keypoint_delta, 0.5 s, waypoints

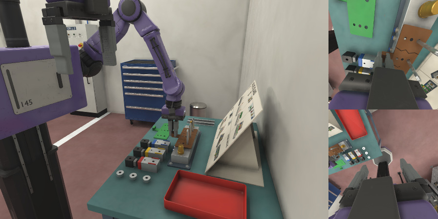R -138 44 369, 0 100 0, -47 0 -88, 94. L 34 406 789, -1 100 0, 95 1 -30, 11. Base. Camera 468, -1 35 94, 100 2 0

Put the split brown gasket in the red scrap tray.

R499500500501499500501499500 L498436500491500504512501497 B500500500
